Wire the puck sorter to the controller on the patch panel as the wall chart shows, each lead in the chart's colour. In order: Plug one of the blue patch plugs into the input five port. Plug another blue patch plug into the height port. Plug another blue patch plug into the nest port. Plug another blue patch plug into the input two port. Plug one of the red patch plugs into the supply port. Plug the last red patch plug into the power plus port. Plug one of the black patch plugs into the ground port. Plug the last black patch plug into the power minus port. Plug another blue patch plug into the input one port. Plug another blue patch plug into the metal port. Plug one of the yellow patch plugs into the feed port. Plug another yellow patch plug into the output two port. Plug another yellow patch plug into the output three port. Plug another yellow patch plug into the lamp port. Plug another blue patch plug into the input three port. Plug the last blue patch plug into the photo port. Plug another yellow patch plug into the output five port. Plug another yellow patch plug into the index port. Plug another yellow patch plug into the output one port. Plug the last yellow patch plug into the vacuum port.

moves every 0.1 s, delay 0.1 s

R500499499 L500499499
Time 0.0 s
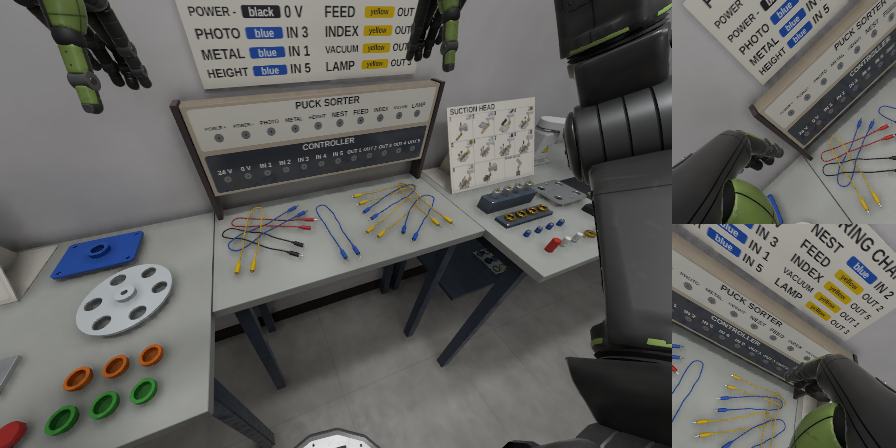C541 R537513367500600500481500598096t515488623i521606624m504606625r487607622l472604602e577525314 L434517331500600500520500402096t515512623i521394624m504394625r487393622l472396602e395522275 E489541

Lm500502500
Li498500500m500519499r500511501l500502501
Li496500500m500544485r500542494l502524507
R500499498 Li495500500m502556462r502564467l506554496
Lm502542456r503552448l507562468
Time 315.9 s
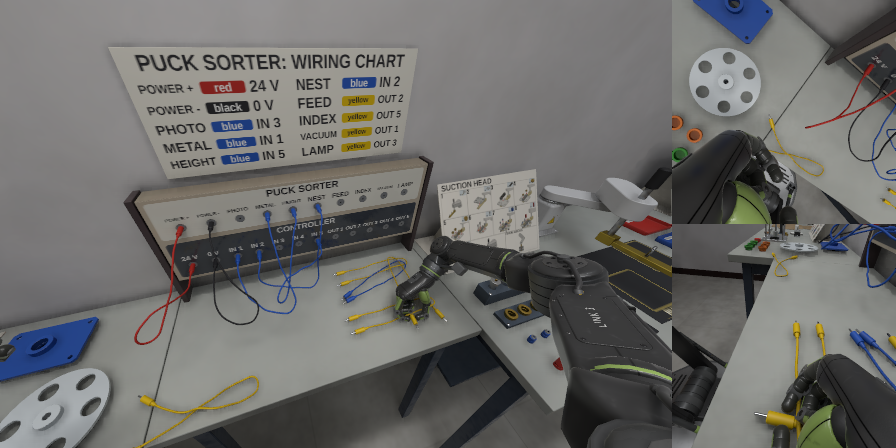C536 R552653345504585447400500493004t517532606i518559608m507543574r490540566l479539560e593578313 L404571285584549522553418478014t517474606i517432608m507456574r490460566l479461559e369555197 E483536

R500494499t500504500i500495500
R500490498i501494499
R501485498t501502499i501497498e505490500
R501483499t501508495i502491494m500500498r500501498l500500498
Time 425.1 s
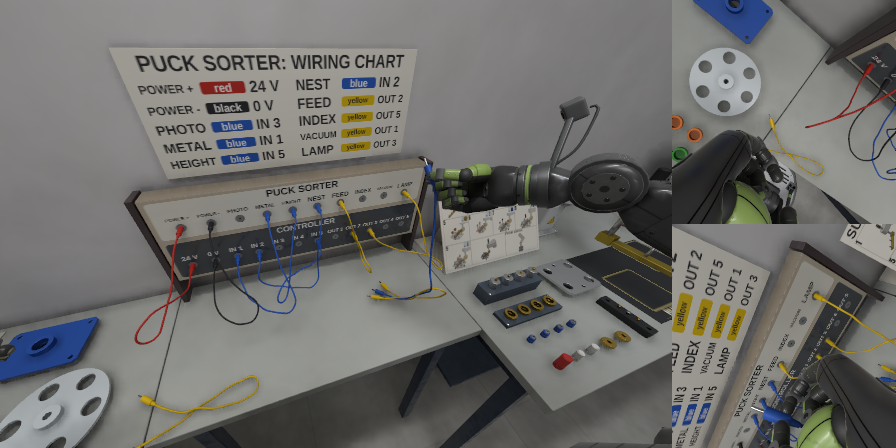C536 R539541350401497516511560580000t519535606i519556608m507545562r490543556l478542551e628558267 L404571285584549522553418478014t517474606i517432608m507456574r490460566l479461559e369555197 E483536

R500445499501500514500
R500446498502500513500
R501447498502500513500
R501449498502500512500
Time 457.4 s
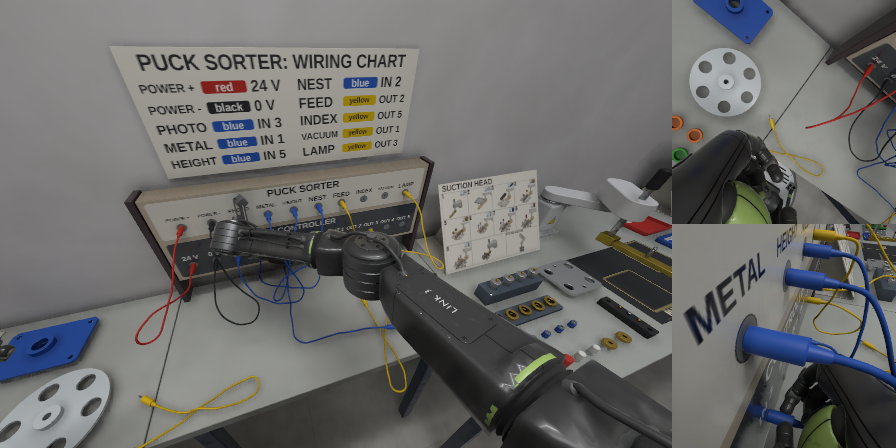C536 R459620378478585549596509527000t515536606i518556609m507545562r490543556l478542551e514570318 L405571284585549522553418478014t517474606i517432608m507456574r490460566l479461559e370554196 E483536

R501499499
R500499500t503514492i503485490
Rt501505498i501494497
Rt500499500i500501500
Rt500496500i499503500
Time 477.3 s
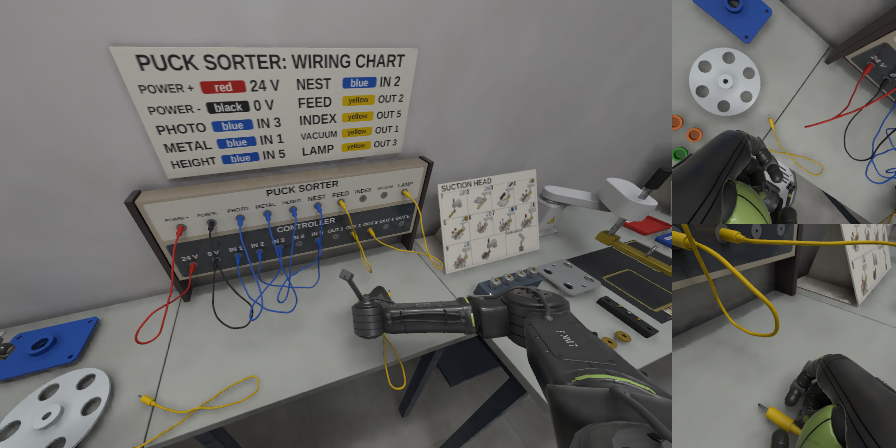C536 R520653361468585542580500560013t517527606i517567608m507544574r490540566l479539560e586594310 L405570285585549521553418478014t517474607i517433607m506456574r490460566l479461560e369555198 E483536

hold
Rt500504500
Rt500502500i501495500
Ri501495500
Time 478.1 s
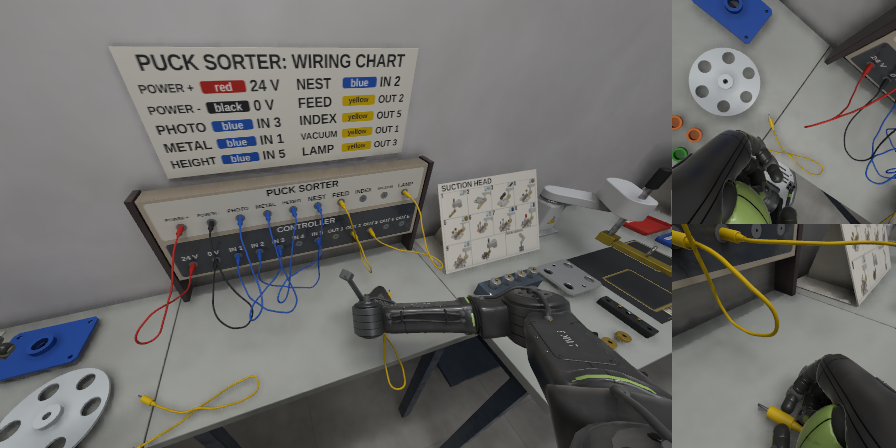C536 R520653361468585542580500560003t517533607i518557608m507544574r490540566l479539560e586594310 L405571285585549521553418478014t517474607i517433607m506456574r490460566l479461560e369555198 E483536

R501485499t501511495i502490494m500500498r500500498l500500498
R501482499t502517491i503485490m500500497r500500497l501500497
R501487499t503518491i504484490m500500497
Rt503517491m500500497r500500497l501501497
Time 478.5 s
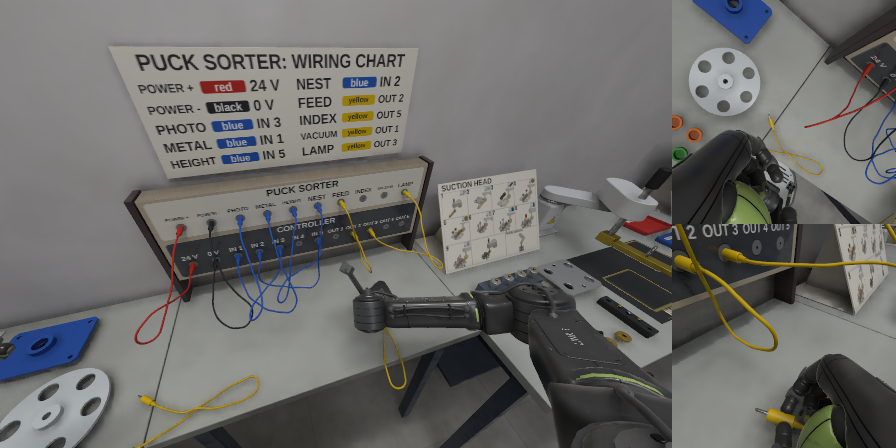C536 R520647361468585542580500560000t517535606i519556608m507544571r490540564l479539557e588592311 L405570285585549521553418478014t517474607i517433607m506456574r490460566l479461560e369555198 E483536

Ri503483489m500500497r500500497
Rm500500497l500500498
Rt503517490m500500497r500500497l500500498
hold
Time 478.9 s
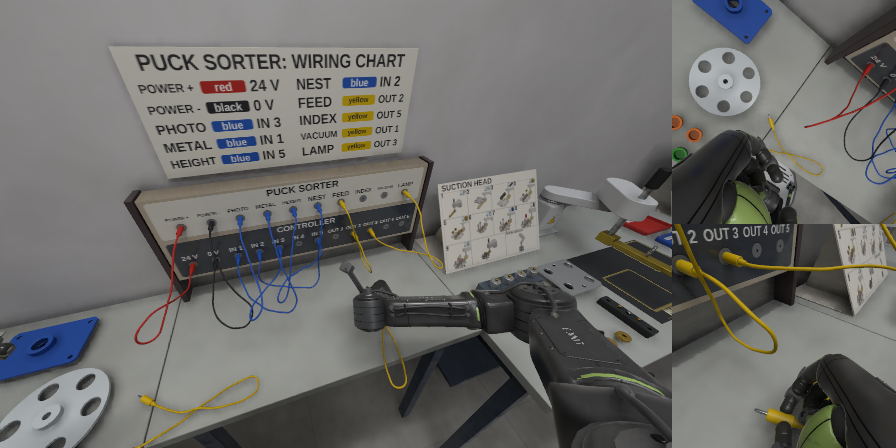C536 R520647361468585542580500560000t517535606i519556608m507544568r490540561l479540555e588592311 L405571285585549521553418478014t517474607i517433607m506456574r490460566l479461560e369555198 E483536

Rm500500497r500501497l500501498
R501494499
R502486499500501500500m500500497l500501498
R507472499500502500500m500501498r499501498e506487503
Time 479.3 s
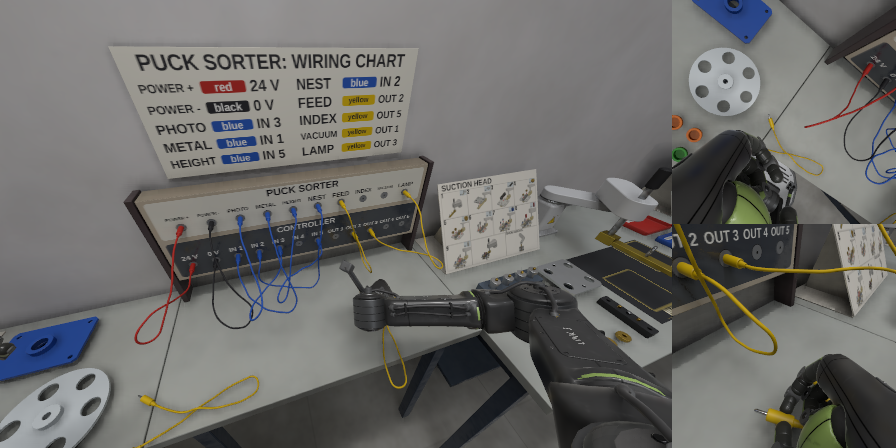C536 R520644361469585543580500559000t517535606i519556608m507544565r491541558l479541552e588591311 L405571285585549521553418478014t517474607i517433607m506456574r490460566l479461560e369555198 E483536

R514457497500503500500e512480502
R521446495500505500500e516475501
R526440494500507500500r500502499l500501499e518474499
R528441497500508500500e517474498
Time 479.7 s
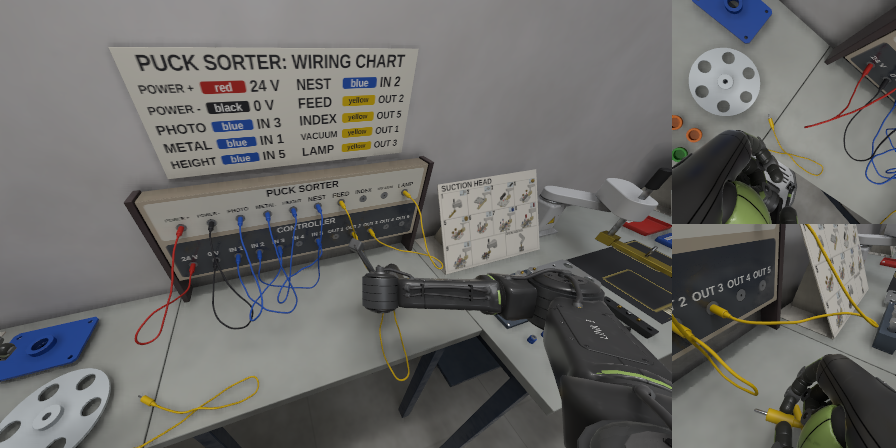C536 R528623360472585545584500553000t517535606i519556608m507545563r490542556l478541551e594582311 L405571285585549521553418478014t517474607i517433607m506456574r490460566l479461560e369555197 E483536

R528448502500508500500e515476497
R526460515500508500500
R524475531500509500500
R520486541500509500500
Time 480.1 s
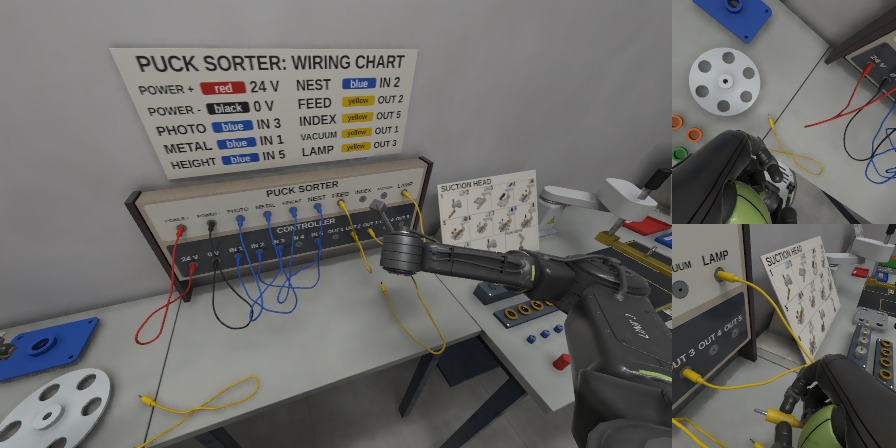C536 R539606367477585548590500543000t517535606i519556608m507545563r490543556l478542551e599574311 L405571285585549521553418478014t517474607i517433607m506456574r490460566l479461560e369555198 E483536

R515492545500507500500
R509497543500506500500
R501501540501505500500e480499514
R495504537501504500500
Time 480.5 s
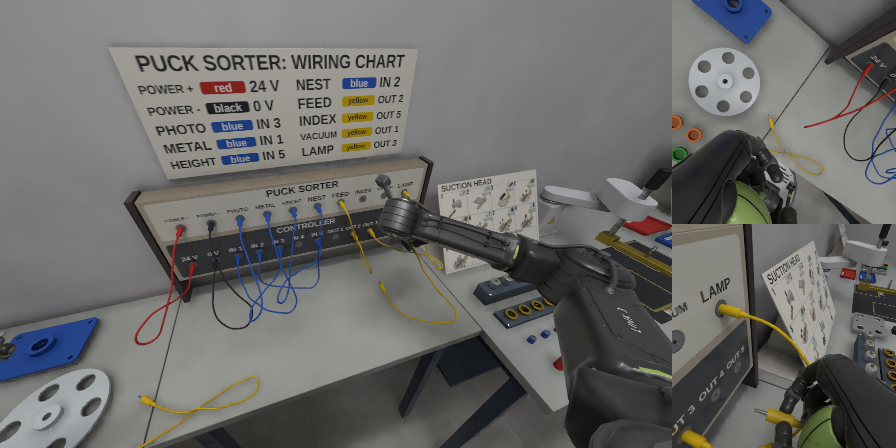C536 R543605385482585549594500534000t517535606i519556608m507545563r490543556l478542551e593573315 L405571285585549521553418478014t517474607i517433607m506456574r490460566l479461560e369555197 E483536

R494505534501503500500
R499508529501502500500
R508510522
R516512515501501500500
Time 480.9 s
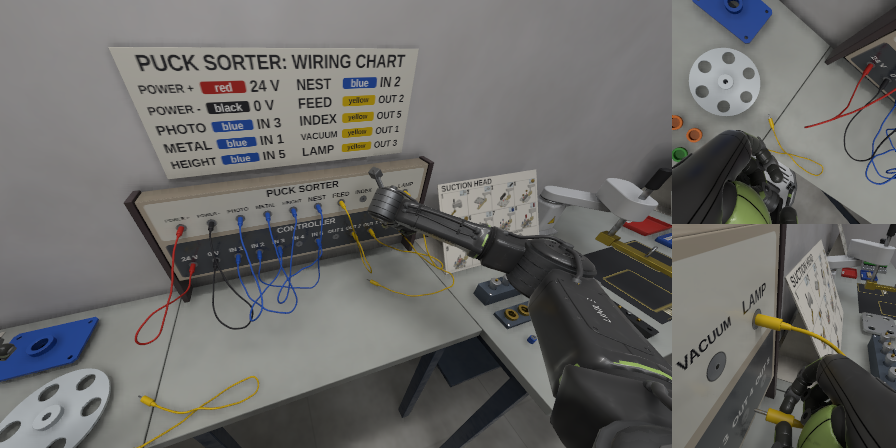C536 R543609398483585550595500531000t517535606i519556608m507545563r490543556l478542551e587574318 L405571285585549521553418478014t517474607i517433607m506456574r490460566l479461560e369555197 E483536

R521512511
R522512508
R522514506
R519514505e507501496 L501499499
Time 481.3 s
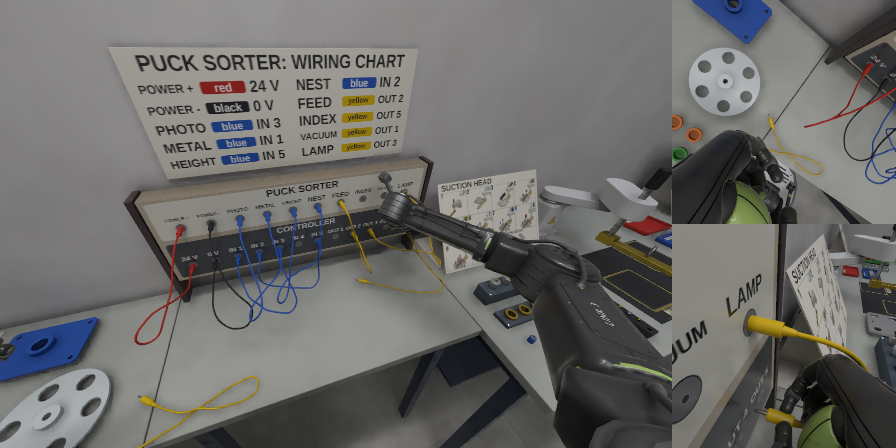C536 R551614402484585551595500530000t517535606i519556608m507545563r490543556l478542551e589576316 L405571285585549521553418478014t517474607i517433607m506456574r490460566l479461560e369555197 E483536

R516514505
R512511504
R509508502
R505504500
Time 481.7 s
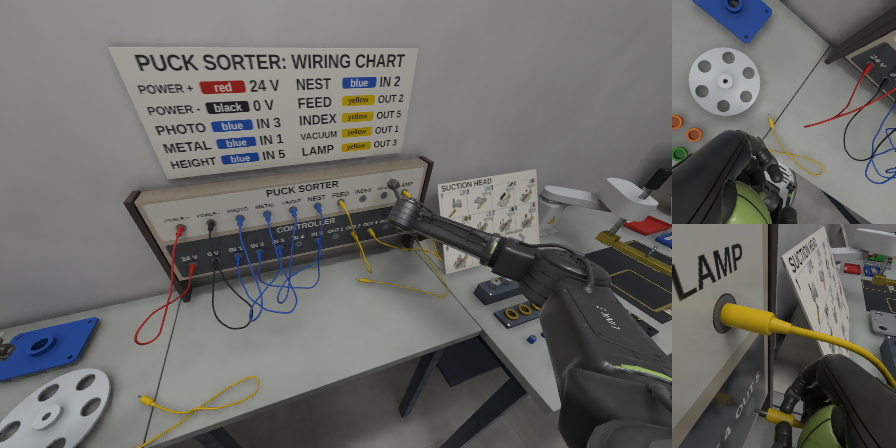C536 R557620404484585551595500530000t517535606i519556608m507545563r490543556l478542551e591577315 L405571285585549521553418478014t517474607i517433607m506456574r490460566l479461560e369555197 E483536

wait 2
R501499499
hold
R501499500
R500500501
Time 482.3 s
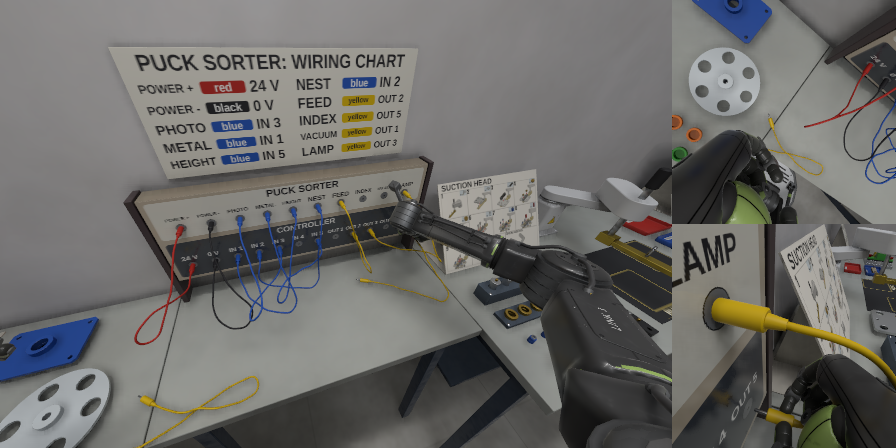C536 R557620404484585551595500530000t517535606i519556608m507545563r490543556l478542551e591577315 L405571285585549521553418478014t517474607i517433607m506456574r490460566l479461560e369555197 E483536

R499500503
R499500504
R498498504
R498497503500501500500
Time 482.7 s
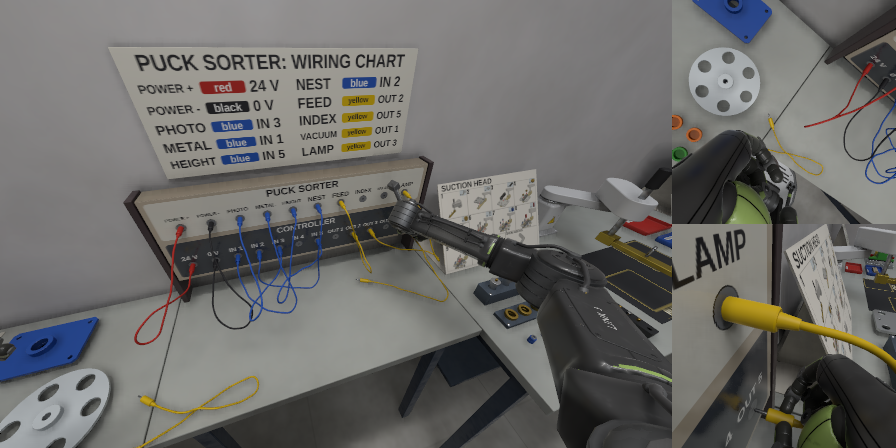C536 R557620406484585551595500530000t517535606i519556608m507545563r490543556l478542551e590577316 L405571285585549521553418478014t517474607i517433607m506456574r490460566l479461560e369555197 E483536

R498496503500503500500
R498496503500503500500
R498496502500502500500
hold
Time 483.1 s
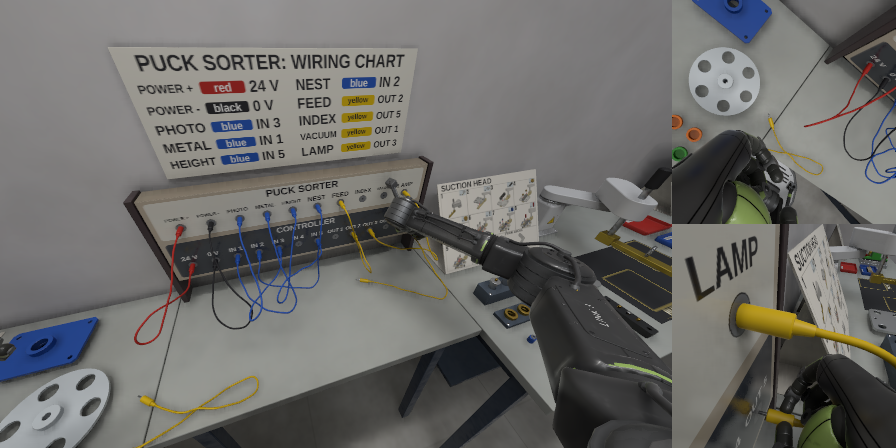C536 R556620407486585551596500527000t516535606i519556608m507545563r490543556l478542551e587577317 L405571285585549521553418478014t517474607i517433607m506456574r490460566l479461560e369555197 E483536

hold
R499498501
R499498501501500500500
hold
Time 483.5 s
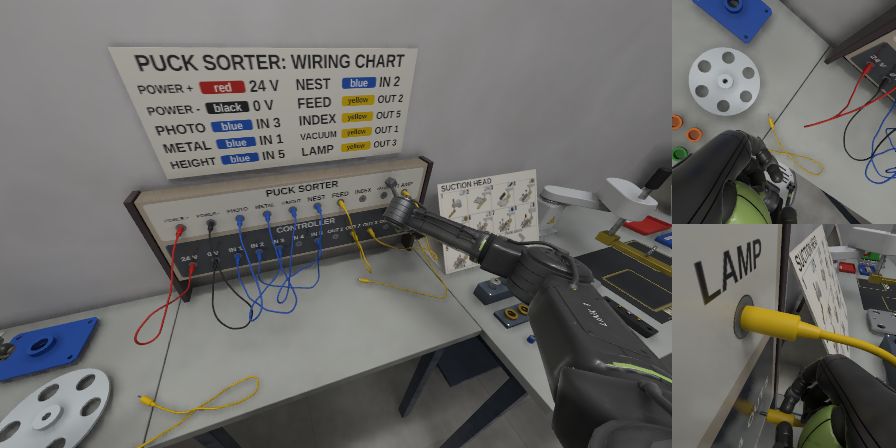C536 R556620408486585551596500526000t516535606i519556608m507545563r490543556l478542551e587577317 L405571285585549521553418478014t517474607i517433607m506456574r490460566l479461560e369555197 E483536

hold
hold
R498497501500501500500
R496496504500502500500
R495495506
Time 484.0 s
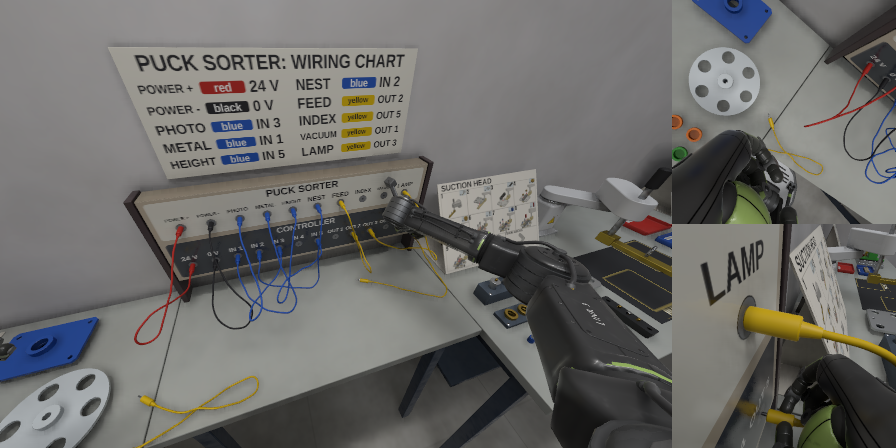C536 R555619408487585551597500524000t516536606i519557609m507545563r490543556l478542551e585577318 L405571285585549521553418478014t517474607i517433607m506456574r490460566l479461560e369555197 E483536

R495495507
R495497507501500501500
R494498507
R496498507
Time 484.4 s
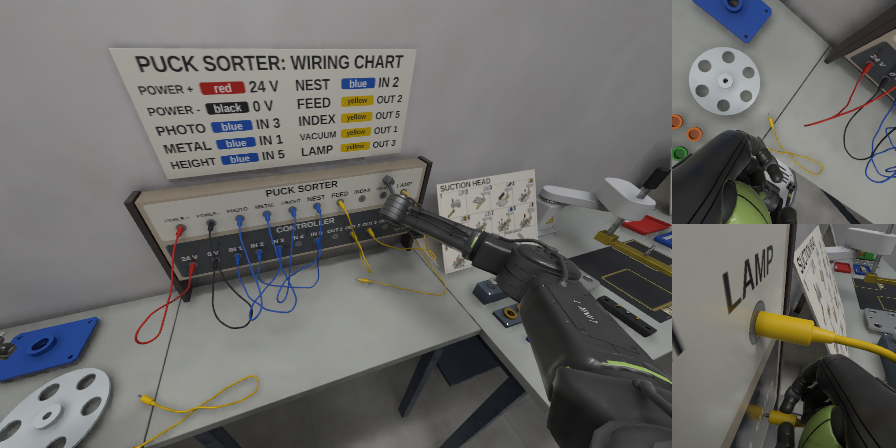C536 R554619410488585551597500523000t514536606i519557609m507545563r490543556l478542551e583577320 L405571285585549521553418477014t517474607i517433607m506456574r490460566l479461560e369555198 E483536

R498498507
R497497505
R496495505
R496496506
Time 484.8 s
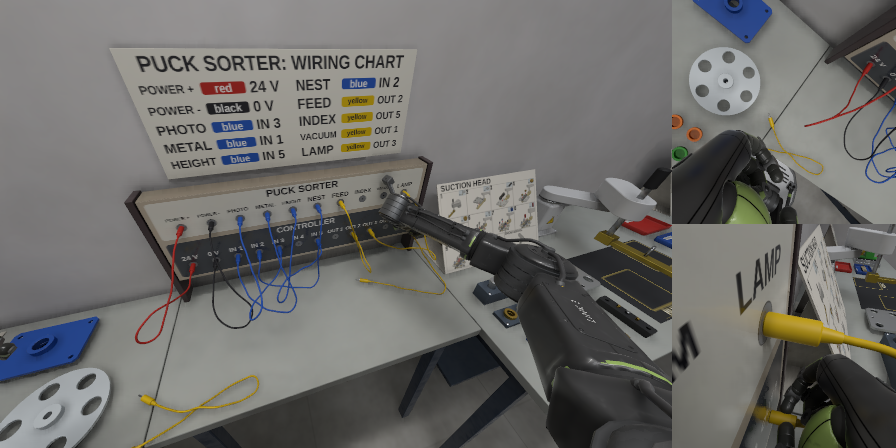C536 R555619411488585551597500523000t514536606i519557609m507545563r490543556l478542551e582577320 L405571285585549521553418477014t517474607i517433607m506456574r490460566l479461560e369555198 E483536

R496497505
R497497501
R498497498
R498497497t506517490i504482487m500500499
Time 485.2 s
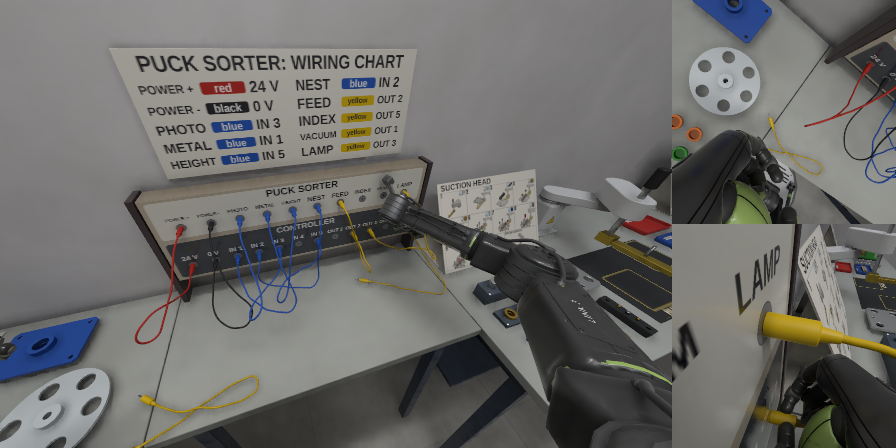C536 R555619410488585551597500523000t514536606i519557609m507545563r490543556l478542551e583577319 L405571285585549521553418478014t517474607i517433607m506456574r490460566l479461560e369555197 E483536

hold
hold
hold
hold
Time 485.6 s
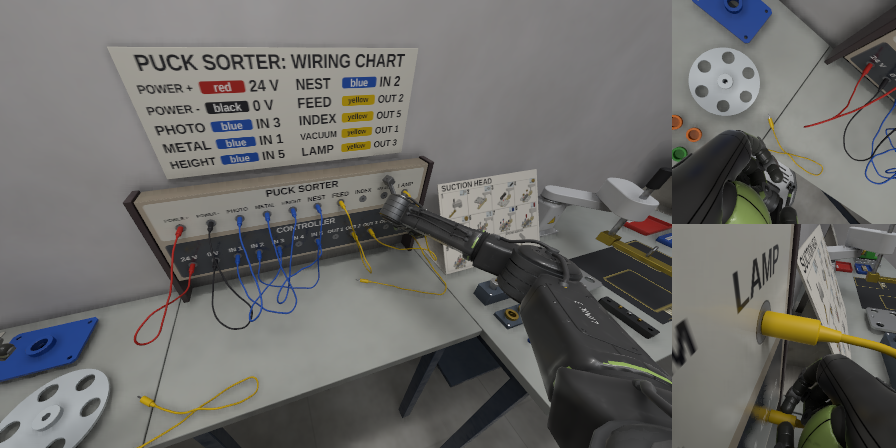C536 R555619409487585551597500524000t515536606i518557609m507545562r490543556l478542551e584577318 L405571284585549521553418478014t517474607i517433607m506456574r490460566l479461560e369555197 E483536

hold
R498497499
R498497500t503513493i503486491
Rt501505498i501495497
Rt500499500i500501500
Rt500496501i499503500
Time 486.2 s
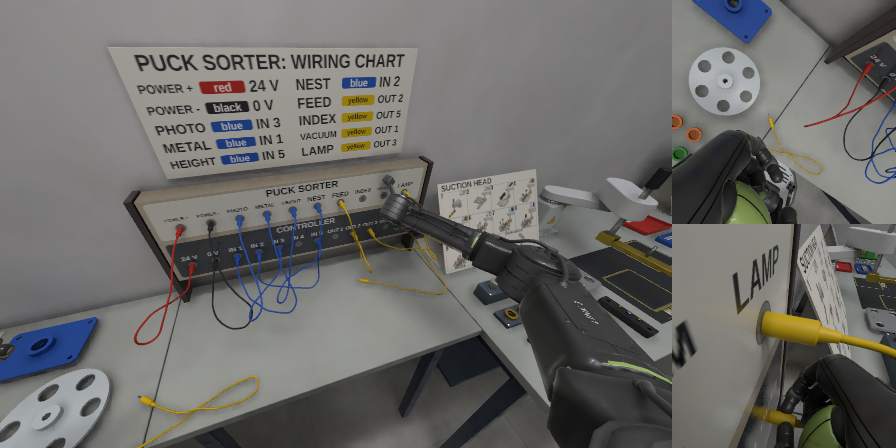C536 R554619410487585551597500524001t515535606i518558609m507545562r490543556l478542551e583577319 L405571285585549521553418478014t517474607i517433607m506456574r490460566l479461560e369555197 E483536

Rt500494502i499505500
Rt501491500i499511498m500499505r500498504l500498503
Rt502494501i499510498m500499506r500499504l500499503
Rt502497499i499506498m500500506r500498507l501498506
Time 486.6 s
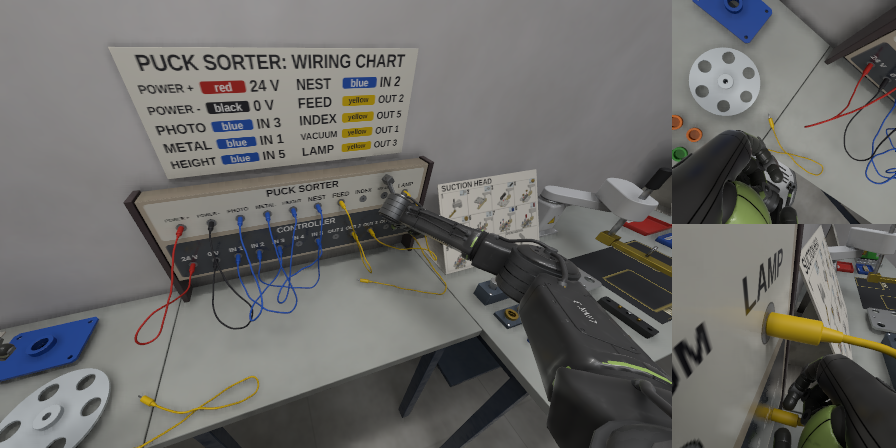C536 R554619410487585551597500524013t516527607i517568608m507544566r490541559l478541553e584577319 L405571285585549521553418478014t517474607i517433607m506456574r490460566l479461560e369555197 E483536

Rt501499500i500501500m500500506l500499503
R501497497i500498500m500500506r500500504l501498504
R501493495t500499500i500499501r500500502l501499503
R498487491r500500502
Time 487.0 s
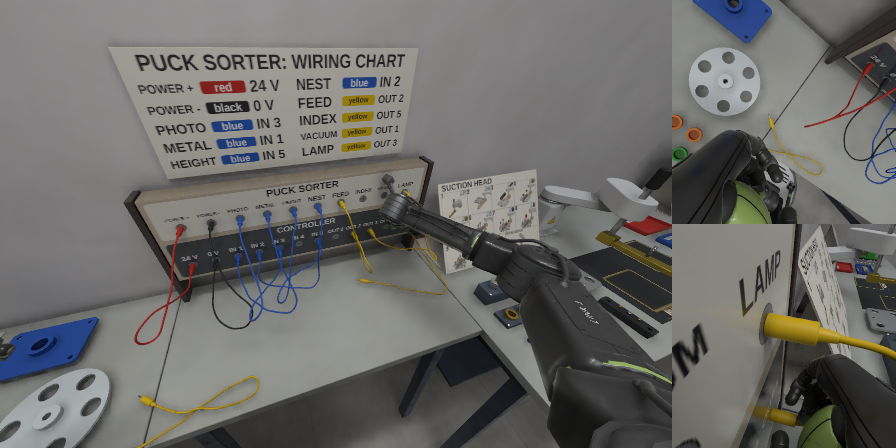C536 R554618409487585551597500524015t517526607i517568608m507544573r490541564l479539558e584577319 L405571285585549521553418478014t517474607i517433607m506456574r490460566l479461560e369555197 E483536

R494482486e506491499
R486479482500500501500r500500502l500500501
R478478479
R472480477499499502500
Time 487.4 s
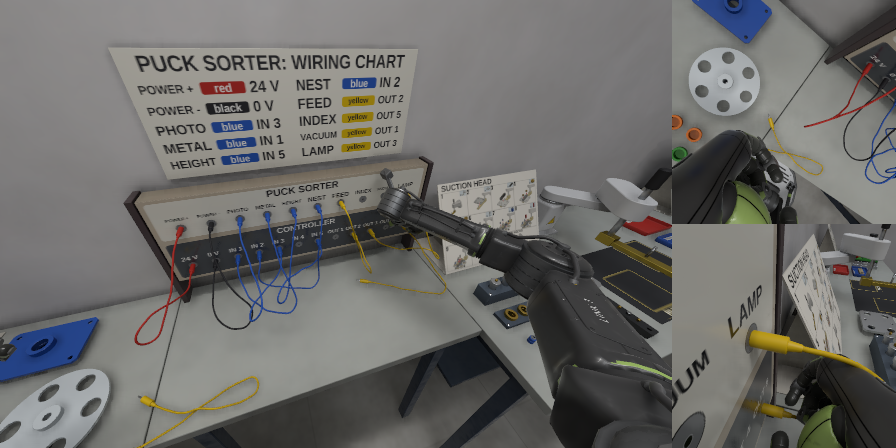C536 R548610402486585552597501524015t517526606i517568608m507544574r490541566l479539559e585574319 L405571285585549521553418478014t517474607i517433607m506456574r490460566l479461560e369555197 E483536

R473482476499497502500
R482484470500494500500
R491485463500491499500e518494492
R500487456500489499500e527493486
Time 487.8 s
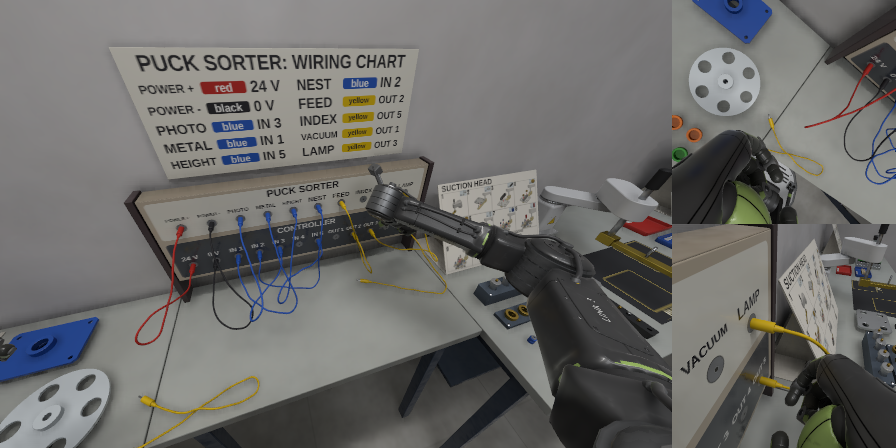C536 R540603389482585550595501532015t517526606i517568608m507544574r490541566l479539560e589573317 L405571285585549521553418478014t517474607i517433607m506456574r490460566l479461560e370555197 E483536

R504488450500488499500e530494482
R505488444500488499500e532493479
R504487440500487500500
R503489439500486500500
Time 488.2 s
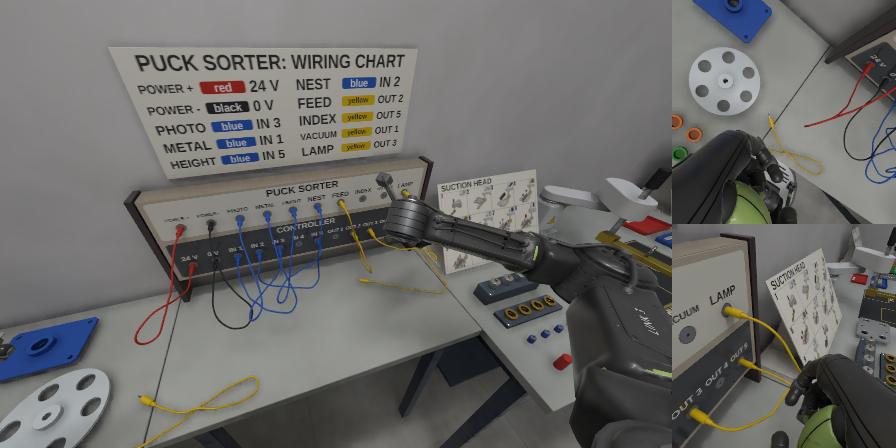C536 R540597366474584547588500548015t517526606i517568608m507544574r490541566l479539560e602569309 L405571285585549521553418478014t517474607i517433607m506456574r490460566l479461560e369555197 E483536

R502495442499485500500
R499510458499484500500
R496527476499482500500
R492544496499481500500
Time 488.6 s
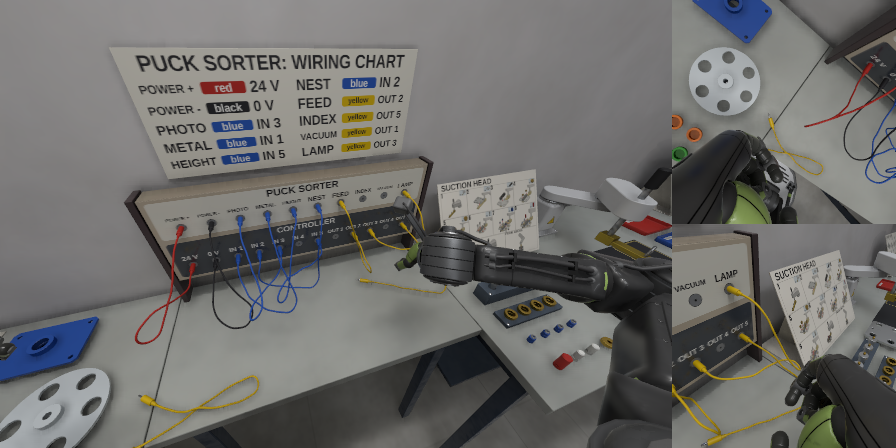C536 R539602348464585540574500567015t517526606i517568608m507544574r490541566l479539560e612568299 L405571285585549521553418477014t517474607i517433607m506456574r490460566l479461560e369555198 E483536

R489554510500481500500
R486560516500483500500e500514496
R485561518500486500500e493517504
R485558520500491500500e486522510
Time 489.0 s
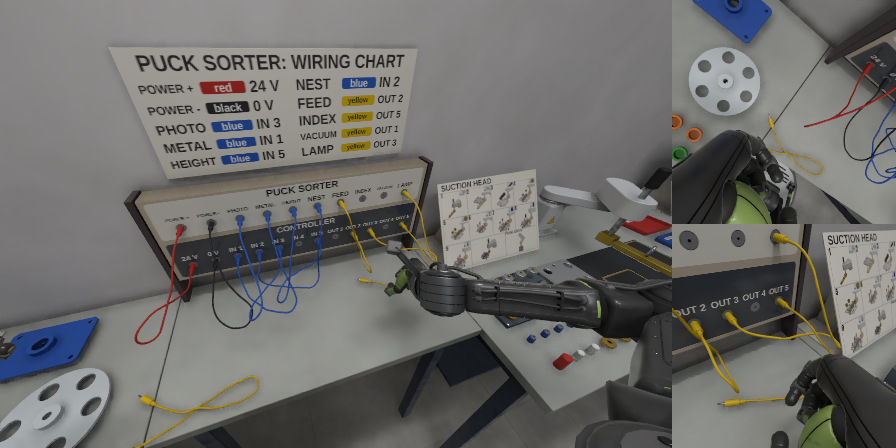C536 R532629355456585528554500584015t517526606i517568608m507544574r490541566l479539560e613574296 L405571285585549521553418478014t517474607i517433607m506456574r490460566l479461560e369555198 E483536

R485553523500495500500e481525513
R487540524
R489527524
R493515519
